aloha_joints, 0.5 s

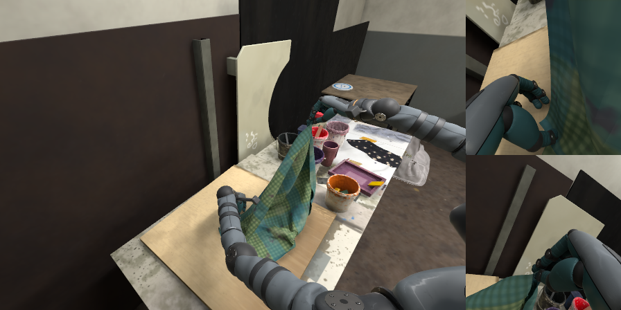R joints 110 18 -91 65 -98 34 -143, 642 54 439, 38 44 -82, 78 31 53, 0, tips 15 42 124, 24 47 125, 5 48 125, -10 43 56, -22 42 51. L joints 53 33 -34 43 64 -58 -27, 593 305 38, -7 -5 -100, -95 31 6, 42, tips 15 -18 125, 23 -75 125, 6 -75 125, -10 -40 66, -21 -39 60. Torso joints 650. Camera -48 347 803, 81 -2 -58, -5 -100 -3
[0.929, 0.582, -0.595, 0.748, 1.125, -1.013, -0.473, 0.44, 0.015, -0.018, 0.125, 0.023, -0.075, 0.125, 0.006, -0.075, 0.125, -0.010, -0.040, 0.066, -0.021, -0.039, 0.060, 1.921, 0.313, -1.588, 1.127, -1.708, 0.601, -2.489, 0.00, 0.015, 0.042, 0.124, 0.024, 0.047, 0.125, 0.005, 0.048, 0.125, -0.010, 0.043, 0.056, -0.022, 0.042, 0.051, 0.650]

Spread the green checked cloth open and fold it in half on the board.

[0.936, 0.577, -0.594, 0.730, 1.132, -1.016, -0.495, 0.43, 0.015, -0.018, 0.124, 0.023, -0.075, 0.125, 0.006, -0.075, 0.125, -0.010, -0.040, 0.066, -0.021, -0.039, 0.059, 1.943, 0.297, -1.560, 1.096, -1.660, 0.639, -2.513, 0.00, 0.017, 0.060, 0.117, 0.021, 0.039, 0.121, 0.005, 0.040, 0.121, -0.010, 0.043, 0.056, -0.021, 0.041, 0.051, 0.650]
